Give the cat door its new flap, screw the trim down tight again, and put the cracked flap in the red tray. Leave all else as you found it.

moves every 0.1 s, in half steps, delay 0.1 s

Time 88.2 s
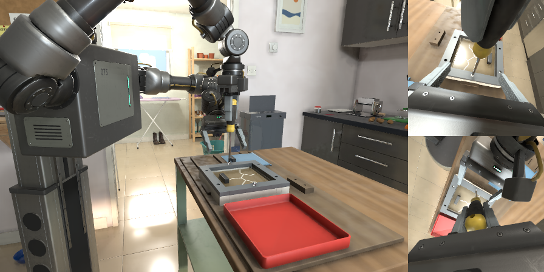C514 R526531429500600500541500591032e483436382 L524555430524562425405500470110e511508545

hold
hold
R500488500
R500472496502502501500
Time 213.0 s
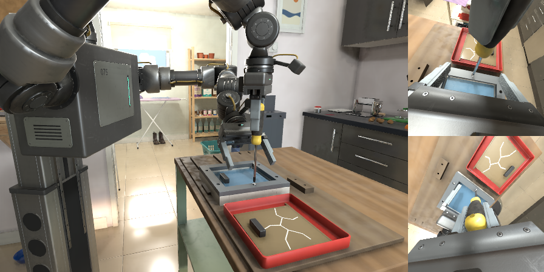C514 R537530390500600500471500404032e490441350 L536555392523561424404500471110e527499506

R502500496498378499500e497498501
R501500498498378499500
R500498500500378500500e501500498
R501498498500376500500e502502496
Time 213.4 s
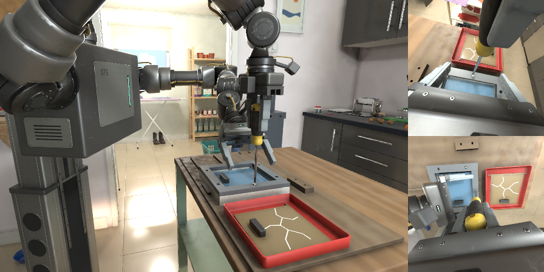C514 R537531389500600500554500416032e488439351 L537555392523562424404500471110e527499506

R501500498500378500500e503504497
R503500499500378500500e502502501
R502500501500376500500e501500503
R502500501500376500500e501500503
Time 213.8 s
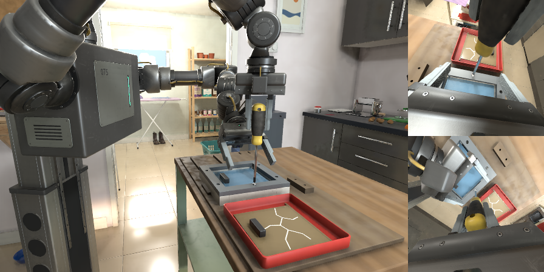C514 R538531389500600500599500488032e489440350 L537555392523562424404500471110e527499506

R502498501500376500500e501500503
R502498501500378500500
R501500503500384500500
R499508502500424500500
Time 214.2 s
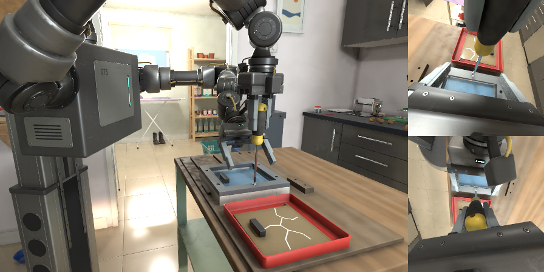C514 R538530389500600500573500568032e488439351 L537555392523561424404500471110e527499506

R499512502
R500510500
R501506498500500500500
hold
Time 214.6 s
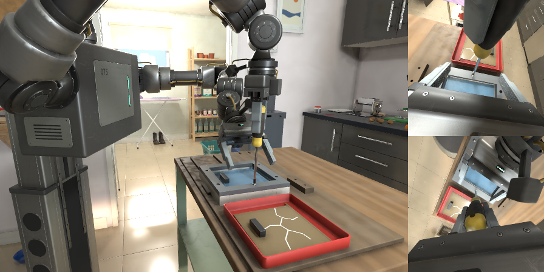C514 R538532390500600500547500588032e488438353 L536555392523561424404500471110e527499506

hold
R500506500500548500500
R498506499500598500500
R498506499500622500500
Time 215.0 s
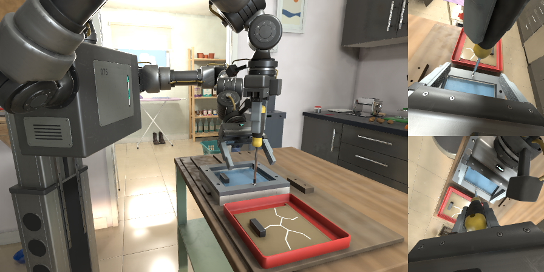C514 R538532390500600500556500583032e488439353 L536555392523561424404500471110e527499506

R499506497502624501500
R496506498502624501500
R496506498502626501500
R496506500502626501500
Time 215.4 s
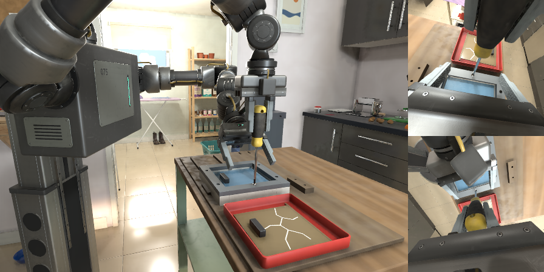C514 R538532389500600500599500512032e491443349 L536555392523561424404500471110e527499506

R497506501502626501500
R497506501502626501500e513524486
R497506501502626501500
R498506504502626501500e505510494
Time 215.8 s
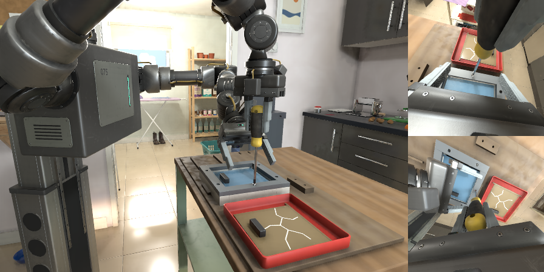C514 R537532390501600499573499432032e494448346 L537555392523561424404500471110e527499506

R498506504502626501500
R498506504502626501500e501502498
R500506504502626501500e502504496
R500506504504626502500e500500500
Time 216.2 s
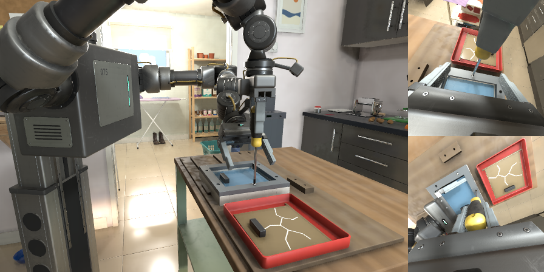C514 R537532390501600499495499400032e495449345 L536555392523561424404500471110e527499506

R500506504502626501500
R502506505502626501500e501504498
R503506503502626501500e501502498
R504506502503624499500e499500497
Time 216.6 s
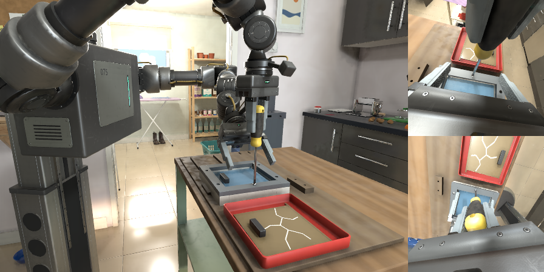C514 R537532390500600499420500440032e495449346 L536555392523561424404500471110e527499506

R504506502503624499500e502506495
R504506500503626499500e502504496
R504504500502618501500
R502498501502576501500
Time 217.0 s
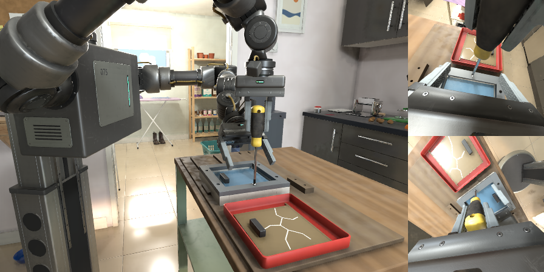C514 R537532391500600499403500523032e495449346 L536555392523561424404500471110e527499506

R502492501502524501500
R499490502503458499500
R497492501503408499500
R496496500501384498500
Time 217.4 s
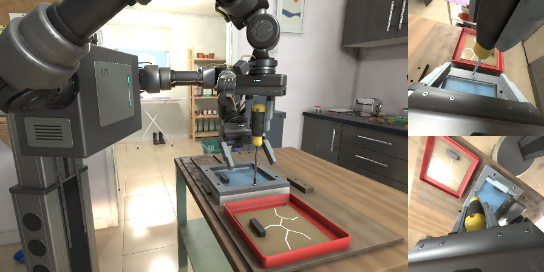C514 R538531391500600500410500543032e495449346 L537555392523562424404500471110e527499506

R496498500500378500500
R498500499498378499500
R499500497498376499500e483474512
R496500498500378500500
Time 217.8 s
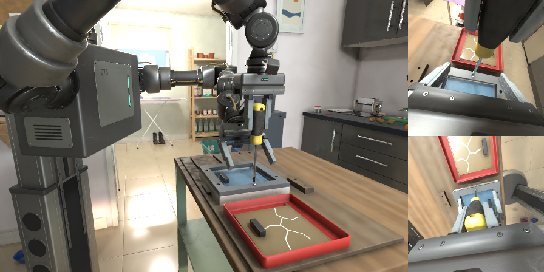C514 R537531391500600500408500461032e493446347 L537555392523561424404500471110e527499506

R496498498500376500500
R499498497501378498500e483478514
R499498497501378498500
R499500497500376500500e491490505
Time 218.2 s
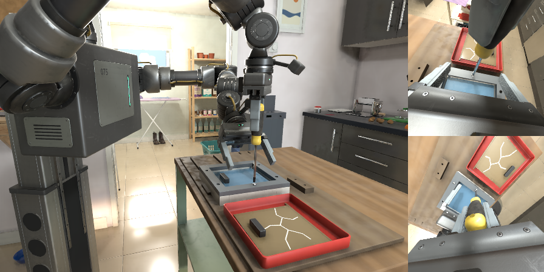C514 R537531390500600500471500404032e489441350 L537555392523561424404500471110e527499506

R501498498500376500500e502502496
R501500498500378500500
R502500496500378500500e501500498
R501500498500376500500e504504495
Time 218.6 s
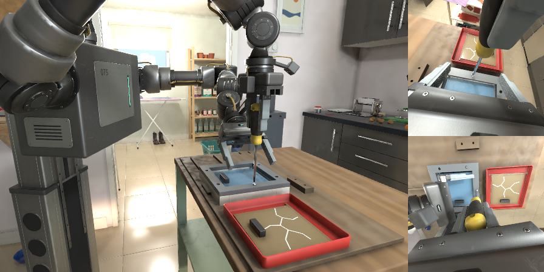C514 R537531390500600500555500416032e488439351 L537555392523561424404500471110e527499506

R503498499500378500500
R503500499500378500500e501502503
R502498501500376500500e499500502
R502500501500376500500e503506497
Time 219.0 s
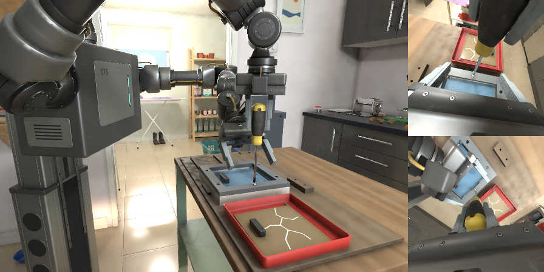C514 R538531389500600500599500488032e489439351 L537555392523561424404500471110e527499506

R502498501500378500500
R502500501500378500500
R501500503501384498500
R501506503501424498500
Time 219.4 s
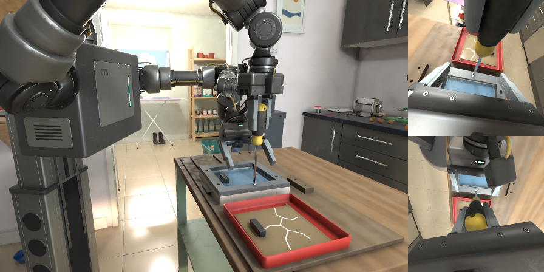C514 R538531390500600500573500568032e488439352 L537555392523562424404500471110e527499506

R499512502500470500500
R501512498
R500508500500500500500
hold
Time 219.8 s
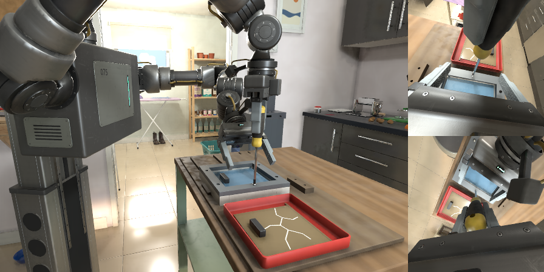C514 R538532390500600500547500588032e487438354 L536555392523561424404500471110e527499506

hold
hold
R501506498502544501500
R499506497502590501500
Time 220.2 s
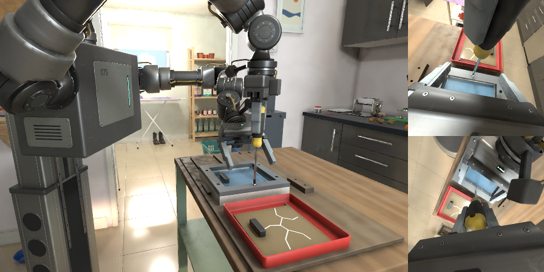C514 R538532390500600500546500589032e487438354 L536555392523561424404500471110e527499506

R499506497502614501500
R499506497502614501500
R498506499502616501500
R496506498502616501500
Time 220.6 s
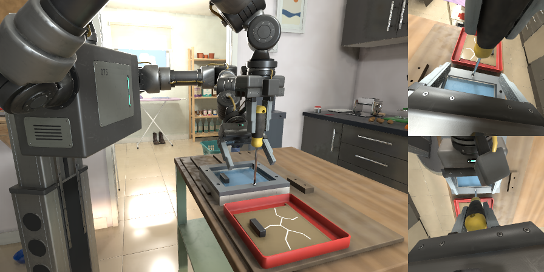C514 R538532389500600500592500539032e490441350 L536555392523561424404500471110e527499506

R497506501502616501500
R497506501502616501500
R497506501502616501500
R497506501502618501500
